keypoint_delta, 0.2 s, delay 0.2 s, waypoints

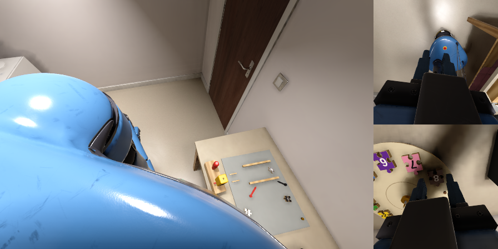R 615 881 -442, 0 100 0, -20 0 98, 41. L -306 742 337, 0 100 0, 99 0 15, 26. Base. Camera 948, 0 85 52, 100 0 0

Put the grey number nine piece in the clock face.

R499462509506500502495500499 L499501501501500499501500499 B500500500
